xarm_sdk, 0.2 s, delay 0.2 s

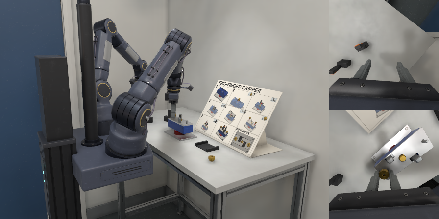R 434 120 944, 0 0 -100, -58 -81 0, 24. L 390 422 952, 0 0 -100, -46 89 0, 66. Base. Camera -314 -1079 1326, 49 84 -24, 87 -50 0
right.set_servo_cartesian([434.2, 120.5, 943.9, -179.8, 0.1, -35.6])
right.set_gripper_position(186)
left.set_servo_cartesian([390.0, 421.7, 951.5, -179.9, 0.2, -152.8])
left.set_gripper_position(513)
base.move(0.0, 0.0, 0.0)

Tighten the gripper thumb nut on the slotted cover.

right.set_servo_cartesian([435.7, 117.7, 944.0, -180.1, 0.0, -92.0])
right.set_gripper_position(1)
left.set_servo_cartesian([390.0, 421.1, 951.4, -179.9, 0.2, -152.8])
base.move(0.1, -0.1, 0.0)
